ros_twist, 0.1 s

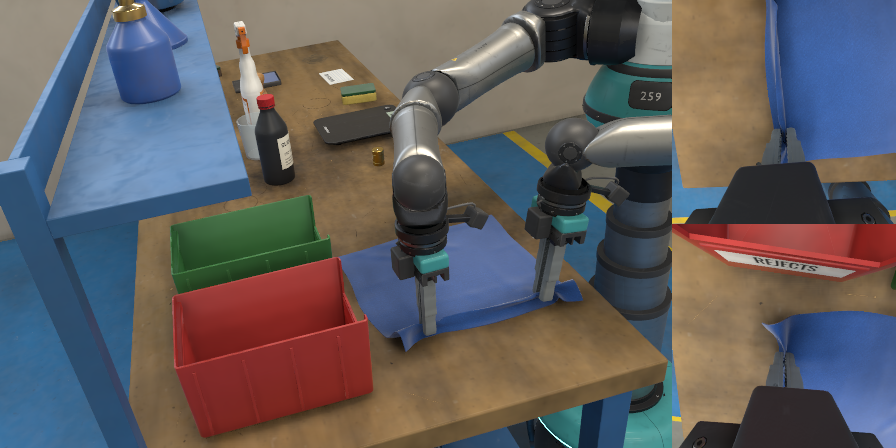R 536 -199 19, 0 0 -100, -68 -73 0, 2. L 401 -74 21, 10 -9 -99, -68 -73 0, 7. Camera 1175 119 622, -70 -50 -51, -52 85 -12

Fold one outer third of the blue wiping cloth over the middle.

right_twist: {linear: {x: -0.012, y: -0.017, z: 0.050}, angular: {x: 0.07, y: -0.05, z: 0.00}}
right_gripper: {position: 0.002}
left_twist: {linear: {x: -0.012, y: -0.018, z: 0.040}, angular: {x: 0.07, y: -0.05, z: 0.00}}
left_gripper: {position: 0.008}
